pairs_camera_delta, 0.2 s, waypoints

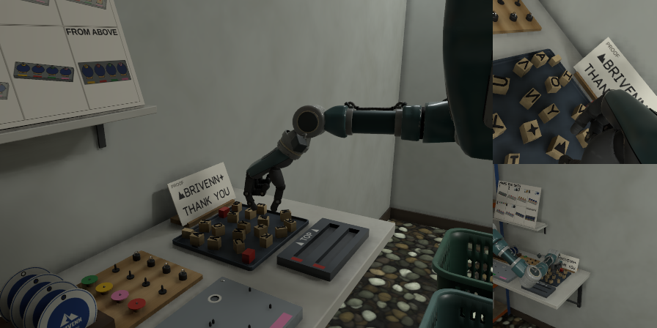R 40 96 915, 3 96 29, -98 -3 20, 17, tips 15 24 124, 15 69 125, 6 43 75, -10 40 66, -21 39 60. Base. Camera 412, -3 -96 -29

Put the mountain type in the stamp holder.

position x=+0 y=+3 z=+1 rotation rx=+0.1 ry=-0.5 rz=+0.0 grip=+9 thumb thumb_x=+0 thumb_y=-7 thumb_z=+0 index index_x=-1 index_y=+8 index_z=+0 middle middle_x=+1 middle_y=+0 middle_z=+0 ring ring_x=+0 ring_y=-1 ring_z=+0 little little_x=+0 little_y=+0 little_z=-1 | base forward=+0 left=+0 turn_left=+0.0
